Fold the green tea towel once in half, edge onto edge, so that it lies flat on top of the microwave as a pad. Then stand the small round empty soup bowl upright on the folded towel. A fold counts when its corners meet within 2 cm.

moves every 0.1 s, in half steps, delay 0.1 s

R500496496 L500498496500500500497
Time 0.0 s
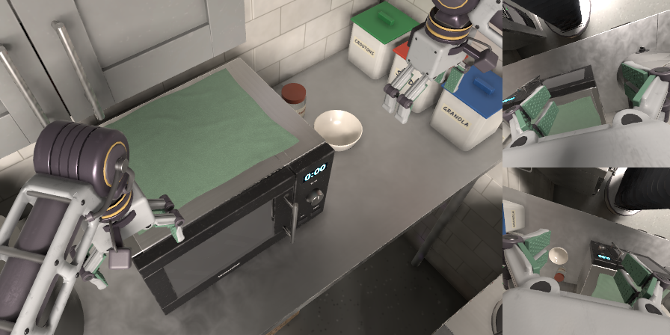C554 R568645388499600500418499442112e634616317 L451649319500600500418500442112e434612222

R495500499498504501500 L499502498501496497500
R483504503497510502493e484502521 L498508501500490493493
R473508509492516502500e478508534 L495514503499482487500
R466512513490520503495e473512541 L492520507500476481495
R461516516489524504500e471516545 L492522510500472477500
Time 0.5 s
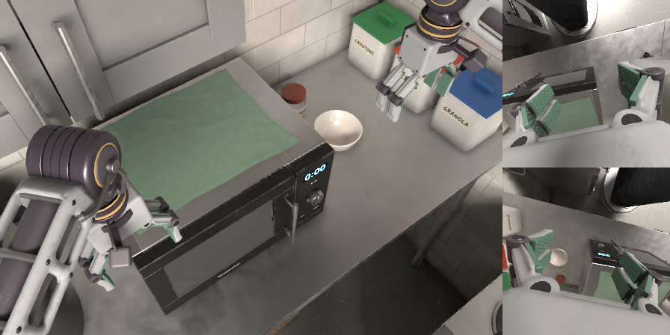C554 R565646390498600496414496450103e632617320 L451652320506600500424505435101e433613222

R455516515489528504495e468518547 L493524509500470477494
R455516515487530505500e463512540 L493524509500470477500
R455516515487528505495e461510537 L495524508500470477494
R456516517487528505500e462514539 L494524506499470475500
R455518518487528505496e464520542 L493526509499470475495
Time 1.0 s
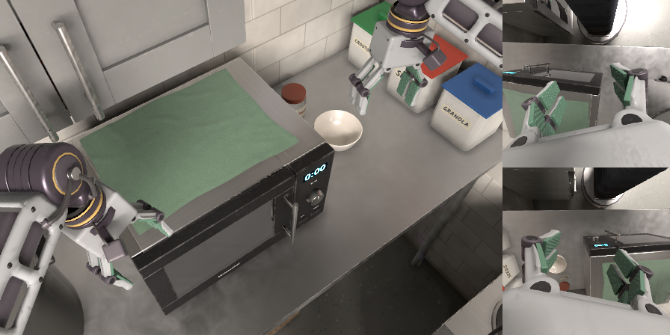C554 R553651396492599485404488473090e624620330 L449659324527596504446518418086e427618222

R455518518487530505500e466524541 L492526510500470477500
R455518518487530505495e468526540 L493526511500470477494
R456516517487528505500e467528538 L491524512502470476500
R456516517488528507496e468528536 L491520512502470476495e467538496
R455516518488530507500e468530536 L489520513500470477500e464544498
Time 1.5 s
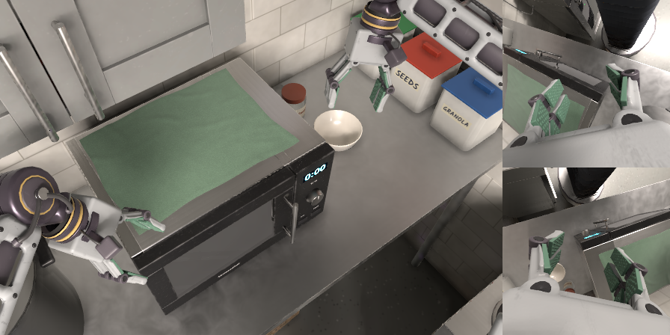C554 R542656401482595476402482501079e617626340 L447666328544589513475526407072e421624219

R454516516487530505495e467530534 L489518516499468475495
R455516518487528505500e467528534 L487516517499470475500
R455518518487528505495e467530531 L487516517500470477494
R456518517487528505500e468532528 L486514520500470477500
R456518517487528505496e469534526 L486514520500470477495
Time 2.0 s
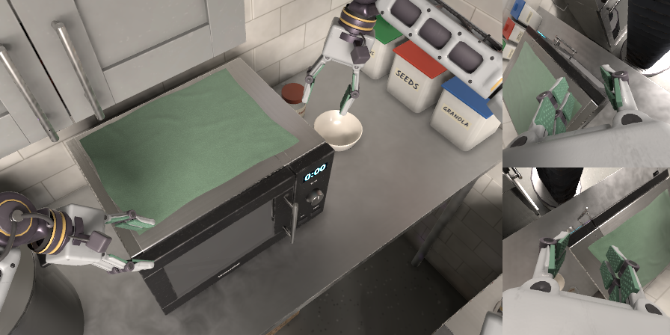C554 R530661407471591471406480529066e610633348 L444671333557578527508527404058e414631217

R456516519488530507500e468528524 L484512521500468477500
R456516519487530505495 L483508522502468476494
R456518517487530505500 L483508522502468476500
R457516518489528504496 L483508522500470477495e480534498
R456516519490528506500e468522517 L484506524500470477500e478538499
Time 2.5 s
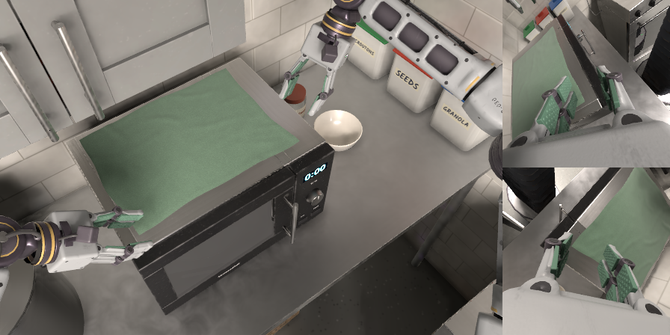C554 R518666413459586469418481554054e604639353 L440675340563565543539522411044e410637214

R457518521487530505495e469530518 L482506525499470475494e482532497
R459518522487530505500e469530518 L481504523499468475500e489522497
R460518523487530505496e467524515 L484504524500468477495e492516495
R460518523488530507500e468524512 L484502524501470478500e491514496
R461518525488528507495e469528514 L483502522500470477500e493514500
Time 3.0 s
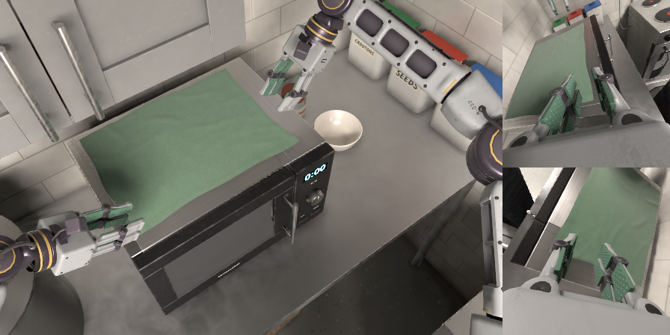C554 R507672420448580471436486576043e598644357 L435677347561552560566509425030e406644211

R465518528487528505500e467530515 L473504532499474479500e499514517
R466520529487530505496 L462506553501482486500e499514545
R467520531489530504500 L450508572500490493500e503518575
R471520533489528504497 L442510583501496497497e509524594
R476518530489526504500 L443510580502498499497e514526599
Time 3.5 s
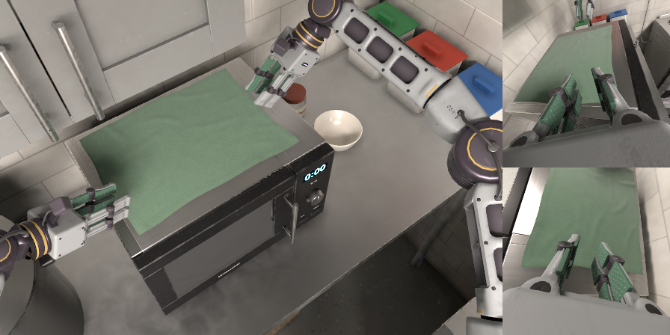C554 R498677428438575476458494591031e592650359 L425679360557544569578499437030e406647218

R482516525491522505500 L447510576
R487508517493518504500 L459504559
R493504511495514503500 L470502543
R496502505 L481498523
hold
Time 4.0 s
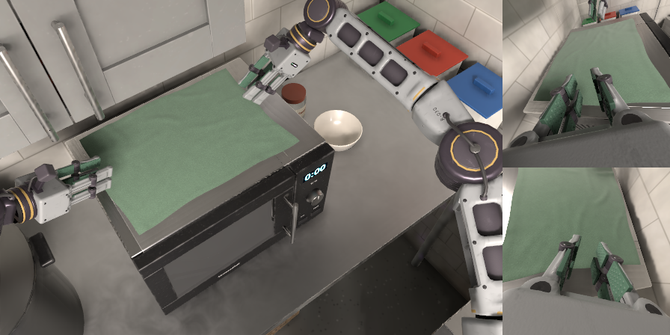C554 R493681435432571481474500596030e587653361 L414681377557544570578499437027e410653238

hold
L500498496
hold
hold
hold
R502496492 L501494495
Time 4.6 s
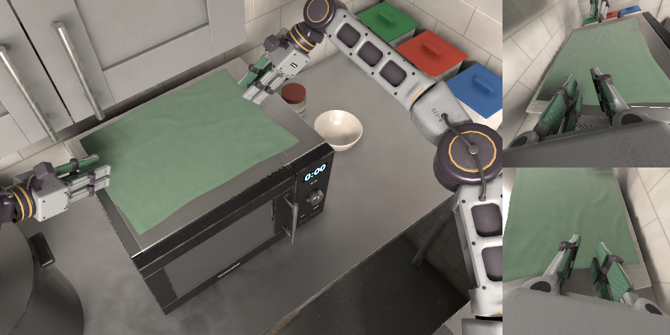C554 R493681435432571482474500596030e587654361 L413681378556544570578500437027e410654240

R501494490
hold
hold
hold
R492508486 L515506505
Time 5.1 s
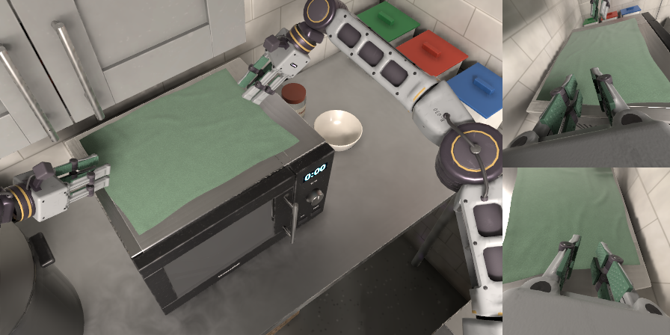C554 R493681434432571482474500596030e587653361 L413681378556544570578500437027e410653240

R483516475 L526516512
R482524474 L531524514
R485526479500502500500 L525526511
R492524486 L516524504
R498520492 L506520499
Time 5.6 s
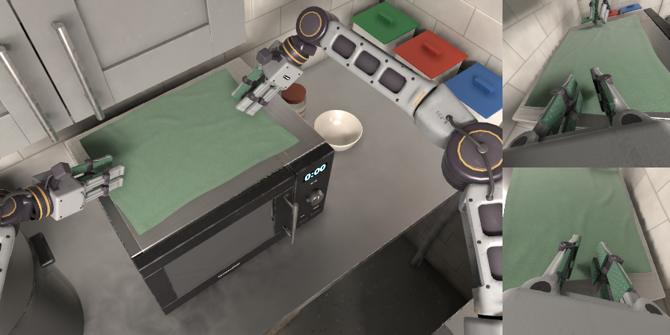C554 R489686430432571482474500597030e590654361 L419686381556544570578500437027e410655242

R502512496 L500512496
R500512496500500500490 L500508496500500500490
R501514497 L499510498498500501490
R499514498499500498490 L499510498498500501490
R500514500501500497490 L499510498498500501491
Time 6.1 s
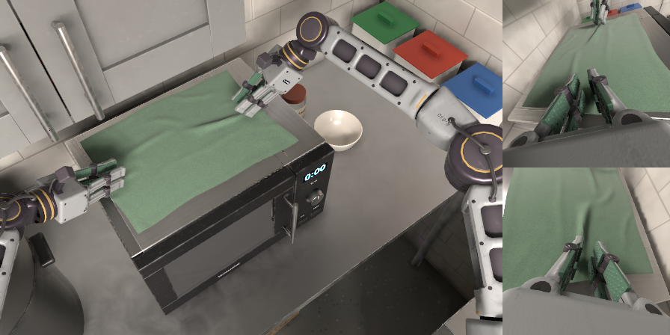C554 R489687430431570482475500597019e591654361 L419688381556543570578500437017e410657242

R500512500501500497490 L497508499498500501492
R501510502502500499494 L497506499498500501495
R501508502500500500495 Le506498510
hold
hold
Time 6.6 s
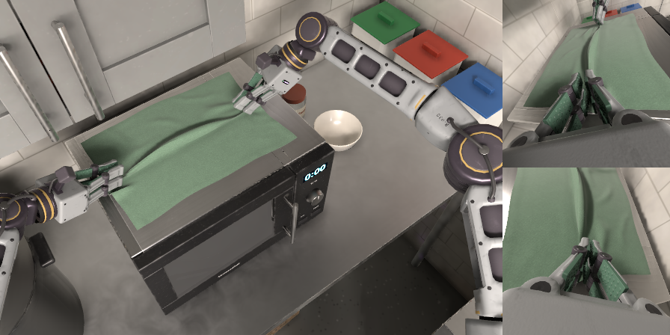C554 R489688430431570482474500597002e591655361 L419688381557543570578500437007e410656242

R502508499501500497500
hold
hold
hold
R512500488 L507498484
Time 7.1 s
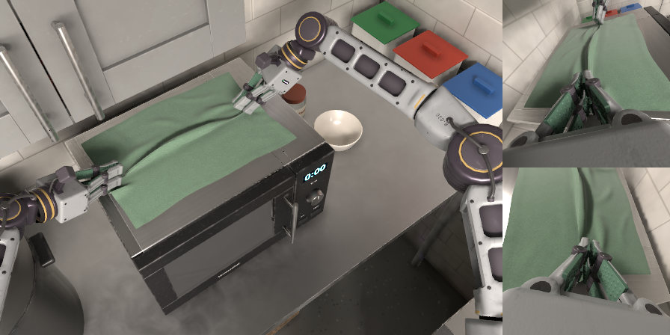C554 R489688430431570482474500597002e591654361 L420688381557543570578500437001e410656242

R522492475 L516488472
R535478456 L529474455
R545462443 L539460440
R552448432 L548450428
R557444427 L552446423e497460437
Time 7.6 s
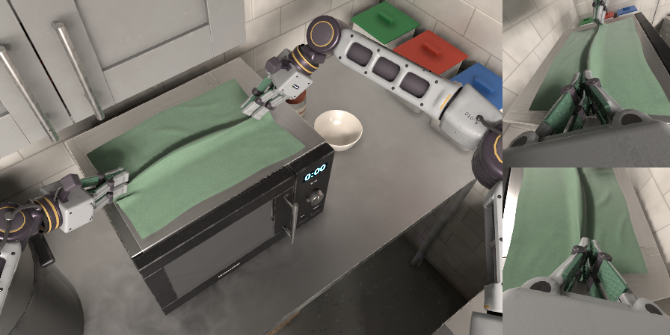C554 R495684421432571482475500597002e603651359 L426683372556544570578500437001e408651233

R555440428 L551442425
R553438433 L547440430
R549434438e552496478 L546434436
R549428441 L545428438
R548424444 L543424440
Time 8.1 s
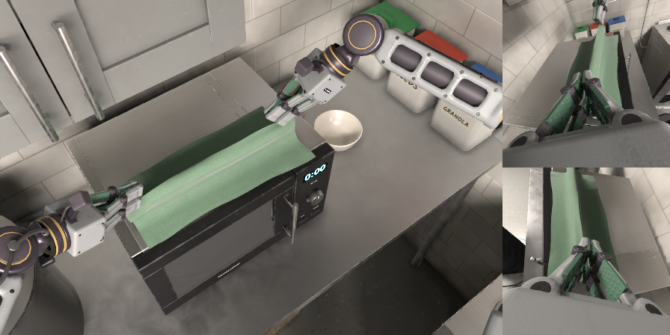C554 R508669404431571482475500597002e623648351 L439668355556543571578500438001e408642214

R546418445 L542422442e517464458
R542422449 L538426447e519466465
R536430455 L533430455
R529446467 L523448465e506492483
R519462477 L516462476e498504492
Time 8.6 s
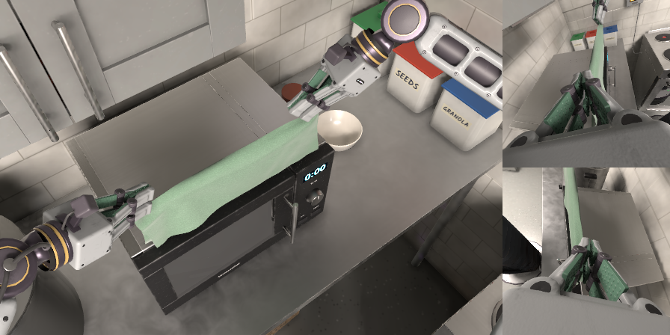C554 R518651391432571482475500597002e633646346 L449651342556544570578500438001e411634202

R506492494 L500494493
R493522511 L489522509
R481544527 L476546526
R472556540 L469556537
R468560547 L462560546
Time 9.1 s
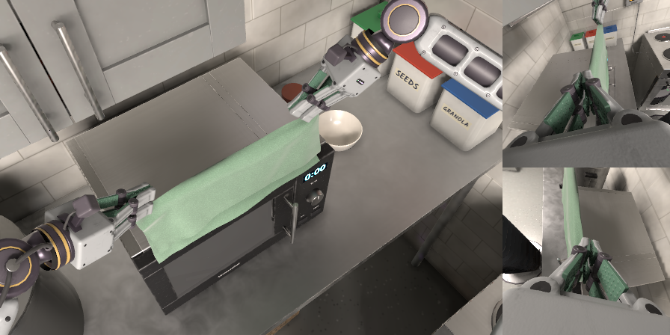C554 R517655393432571481474500597002e633646346 L448655344556544570578500437001e410636203

R465558551 L460558550
R462556553 L458558551e492524561
R462554553 L456556552
R463554555 L457554553
R461554556 L457554553
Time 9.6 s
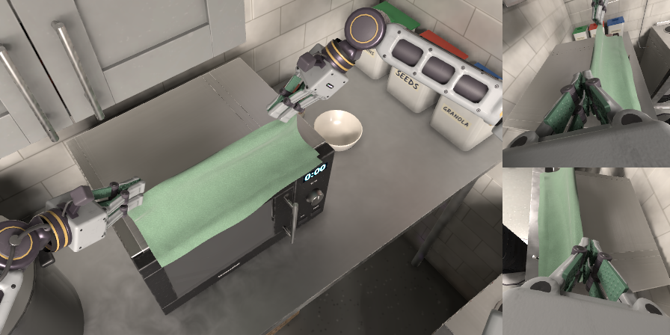C554 R507670407432571481474501597002e622647351 L438670359557544570578500437001e407642215

R459552557 L455554554
R459550557 L455552557
R459544559 L453546558e511534577
R459536557 L457536556
R466522548 L463524547
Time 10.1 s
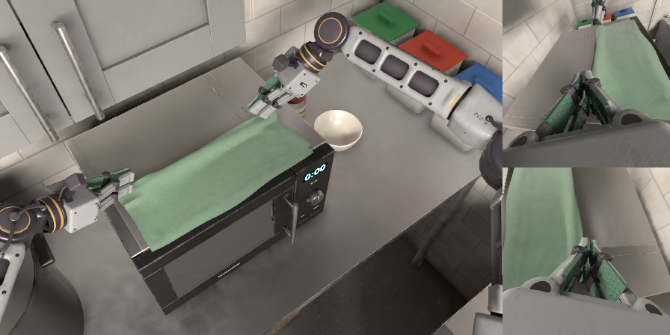C554 R496684423432571481474501597002e606650358 L427683374557544570577500437001e407651232

R475510536503500501528 L471512533500498500528
R487500517 L481502516
R497496502
L502494496501500502500
hold
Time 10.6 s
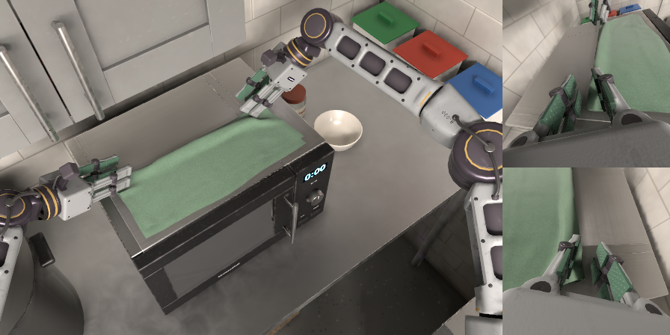C554 R492686430432571481474500596030e593653360 L422686381557544570578500437030e410656241

hold
hold
hold
hold
hold
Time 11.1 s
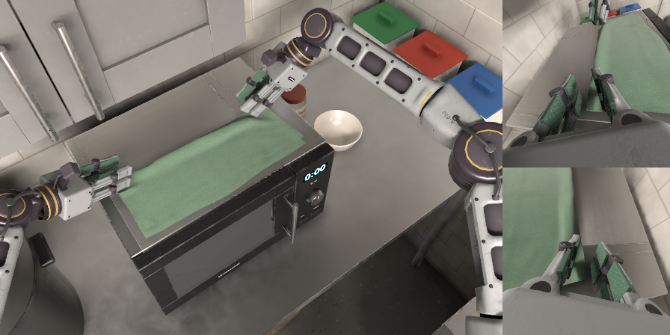C554 R492686430432571481474500597030e593653360 L422686381556544570578500437030e410656241

hold
hold
R510474501 L492476491
R523456503500500500497 L489456478500500500497
R545452485 L504454456499498498500
R566468463502500499493 L527468435498494497494e486472441
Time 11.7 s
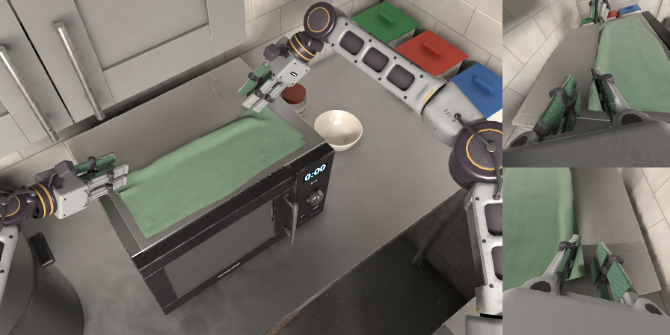C554 R494682431432571482474500597029e594652360 L421682380556544570578500437027e410654239

R579482449503502501500 L543484423498492497500e483474429
R580494443503500501497e599508483 L551494421498492497500e487478427
R574508444 L549510426495494496497
R565518452500498500500 L543520435495496496500
R543528467 L528530458498498497500
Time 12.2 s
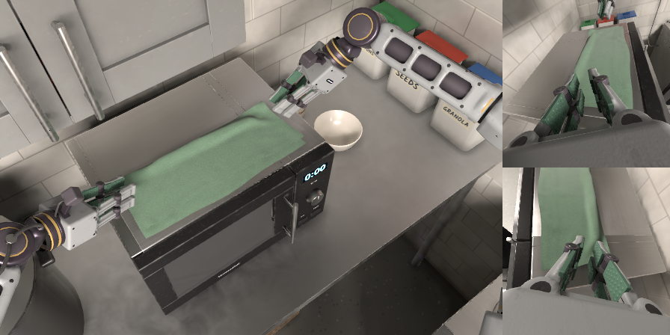C554 R512679419431571484475498597019e620651355 L431679362553544573582496442018e406647219

R520534483500500500500 L511536479
R503526493 L501526495
L498510497
R500498496
hold
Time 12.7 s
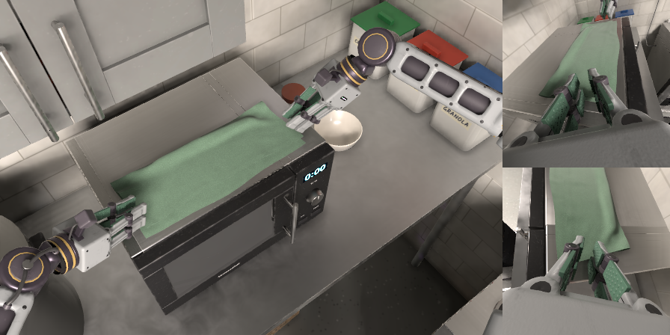C554 R518686415431571484475497597019e628655352 L434686357553544573582494443018e404649214

hold
R501496497
R499500498 L501500497
R500506500 L502506499
R502512499 L502510499
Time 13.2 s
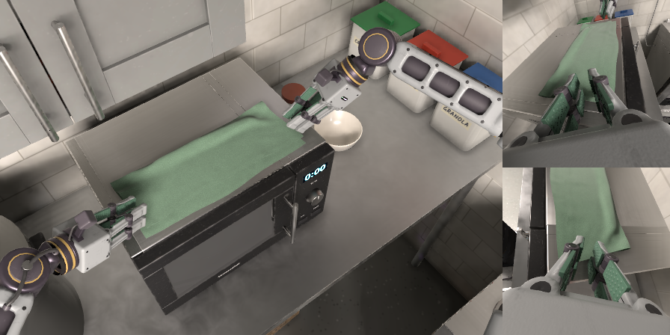C554 R518686415431571484474497597019e628655352 L435686356553544573582495443018e404649214

R503510498 L501508497
R501506495 L501506495500500500503
R503506493 L501506495500504500500
R504506491 L501506495498508501507
R506506490 L501506495498510501500
